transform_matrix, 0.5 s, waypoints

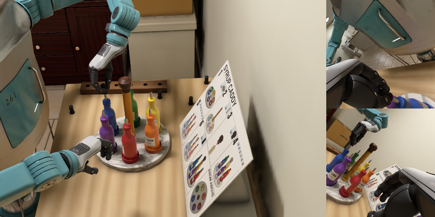R 422 -148 193, 15 38 -91, 38 83 41, 30, tips 15 24 124, 24 69 125, 6 69 125. L 337 143 211, 6 -14 -99, 49 86 -9, 5, tips 15 -38 124, 25 -57 126, 7 -58 125. Base. Camera 789 -874 1026, -20 74 -64, 97 23 -4
right matrix: -0.914 0.376 0.155 0.422 0.406 0.833 0.376 -0.148 0.012 0.406 -0.914 0.193; gripper: 0.030; thumb: 0.015 0.024 0.124; index: 0.024 0.069 0.125; middle: 0.006 0.069 0.125
left matrix: -0.867 0.494 0.064 0.337 0.483 0.865 -0.136 0.143 -0.122 -0.087 -0.989 0.211; gripper: 0.005; thumb: 0.015 -0.038 0.124; index: 0.025 -0.057 0.126; middle: 0.007 -0.058 0.125
base: 0.000 0.000 0.000

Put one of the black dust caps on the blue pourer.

right matrix: -0.914 0.376 0.155 0.422 0.406 0.833 0.375 -0.148 0.012 0.406 -0.914 0.193
left matrix: -0.868 0.494 0.056 0.337 0.483 0.864 -0.141 0.143 -0.118 -0.095 -0.988 0.215; gripper: 0.000; thumb: 0.017 -0.047 0.121; index: 0.023 -0.052 0.124; middle: 0.006 -0.055 0.124
